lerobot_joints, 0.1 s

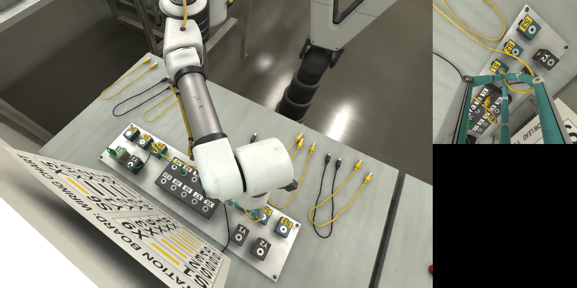R joints 89 20 -94 64 -90 84 -136, 636 -39 85, 1 0 -100, 100 0 1, 3, tips 0 -8 199, 6 3 199, -7 5 199. Torso joints 394. Base. Camera 772 -46 688, -40 -22 -89, -45 89 -2
{"j1.pos": 89.4, "j2.pos": 20.3, "j3.pos": -94.4, "j4.pos": 63.8, "j5.pos": -89.6, "j6.pos": 84.4, "j7.pos": -136.4, "grip.pos": 2, "thumb_x.pos": 0.0, "thumb_y.pos": -7.8, "thumb_z.pos": 198.9, "index_x.pos": 5.8, "index_y.pos": 3.4, "index_z.pos": 199.4, "middle_x.pos": -7.4, "middle_y.pos": 4.8, "middle_z.pos": 199.1, "t1.pos": 394.0, "forward.pos": 0.0, "left.pos": 0.0, "turn_left.pos": 0.0}

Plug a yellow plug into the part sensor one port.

{"j1.pos": 89.4, "j2.pos": 20.6, "j3.pos": -94.4, "j4.pos": 64.7, "j5.pos": -89.6, "j6.pos": 84.4, "j7.pos": -135.9, "grip.pos": 8, "thumb_x.pos": 0.0, "thumb_y.pos": 7.6, "thumb_z.pos": 192.8, "index_x.pos": -14.9, "index_y.pos": -8.7, "index_z.pos": 188.5, "middle_x.pos": 12.3, "middle_y.pos": -7.4, "middle_z.pos": 189.3, "t1.pos": 394.1, "forward.pos": 0.1, "left.pos": 0.0, "turn_left.pos": 0.0}
